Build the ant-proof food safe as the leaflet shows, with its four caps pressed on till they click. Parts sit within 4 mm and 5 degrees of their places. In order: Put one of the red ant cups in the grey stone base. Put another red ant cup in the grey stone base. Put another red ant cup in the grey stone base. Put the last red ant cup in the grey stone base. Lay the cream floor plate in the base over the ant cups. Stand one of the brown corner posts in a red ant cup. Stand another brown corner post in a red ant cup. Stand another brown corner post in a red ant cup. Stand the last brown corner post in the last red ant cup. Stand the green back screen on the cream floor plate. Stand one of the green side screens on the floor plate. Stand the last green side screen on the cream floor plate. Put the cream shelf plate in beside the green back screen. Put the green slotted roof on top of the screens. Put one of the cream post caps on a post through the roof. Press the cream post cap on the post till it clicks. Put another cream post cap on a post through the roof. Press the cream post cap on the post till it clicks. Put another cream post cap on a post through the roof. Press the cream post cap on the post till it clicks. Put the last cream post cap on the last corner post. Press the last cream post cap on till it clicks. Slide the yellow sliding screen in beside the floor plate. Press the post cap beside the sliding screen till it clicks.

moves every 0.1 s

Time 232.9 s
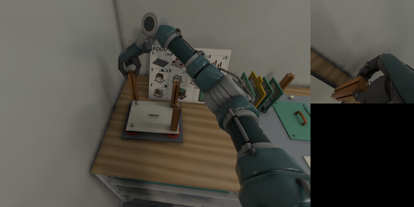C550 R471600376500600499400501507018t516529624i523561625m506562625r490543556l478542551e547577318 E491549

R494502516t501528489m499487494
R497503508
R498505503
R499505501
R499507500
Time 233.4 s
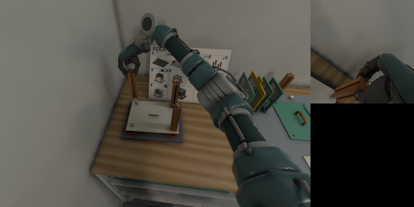C550 R470603380500600500400500507018t515529624i523561625m506562625r490543556l478542551e542576319 E491549

R499507499
R499507498
R499505498
R500503498
hold
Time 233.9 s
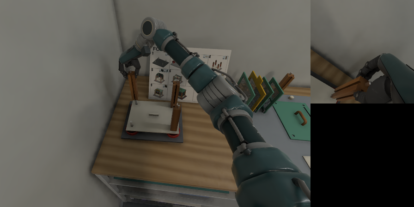C550 R470606380500600501400500507018t515529624i523561625m506562625r490543556l478542551e542578319 E491549

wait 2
R499499498500501500500
R499500498
R500501498500501500500
R501502498500501500500
hold
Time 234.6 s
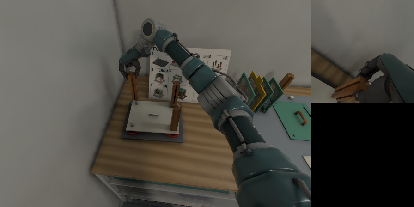C550 R470607380500600500400500508018t515529624i523561625m506562625r490543556l478542551e543578318 E491549

R500501498500501500500
R500501498
R500502498501501500500
R499503498
R499503498
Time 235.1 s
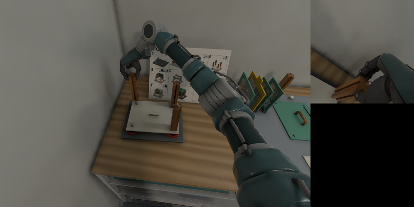C550 R471607380500600501400500510018t515529624i523561625m506562625r490543556l478542551e544580318 E491549

R499503498
R499503499
hold
hold
hold
R499501498
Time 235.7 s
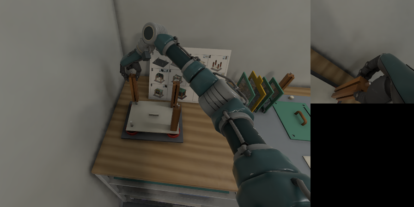C550 R471609380500600501400500510018t515528624i523561625m506562625r490543556l478542551e544580318 E491549

R498502498500500499500
R498503498
R498503499
R499504499t503528490
R499505498
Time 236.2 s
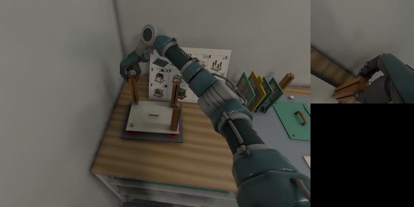C550 R470611380501600501400501510018t515528624i523561625m506562625r490543556l478542551e543581318 E491549

R499506498
R499506498
R499506499
R500507499
R500507499
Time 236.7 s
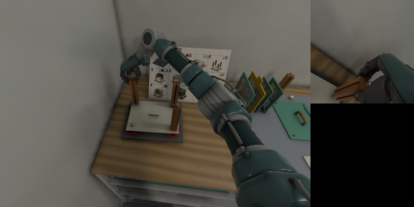C550 R470615380501600501400501510018t515528624i523561625m506561625r490543556l478542551e543582317 E491549

R500507499
R499505498e499498501
R498504498
R499501498500500500500
hold
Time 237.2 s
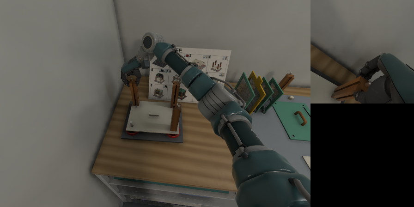C550 R470618380501600501400501510018t515528624i523561625m506561625r490543556l478542551e543583317 E491549

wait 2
R499501499t501515496i500492497m500493497
Rt501500500i500499500m500499500
Rt500499500i500501500m500501500
Rt500499500i499502500m500502500
Rt500499500i499502500m500503500
Rt500497500i500503500m500503500
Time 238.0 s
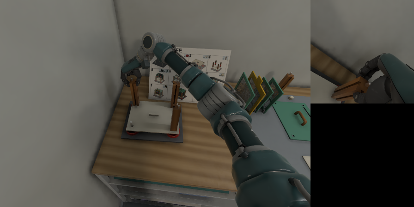C550 R470618380501600501400501510022t514526624i522563625m506564625r490543556l478542551e543583317 E491549

Rt500491500i500509500m500509500r500499504l500499503
R499500498t501485500i501514500m500514500
Rt501482500i501514500m500513500r500498507l501498506
Rt501483500r500499504
Rt501485500l500500503
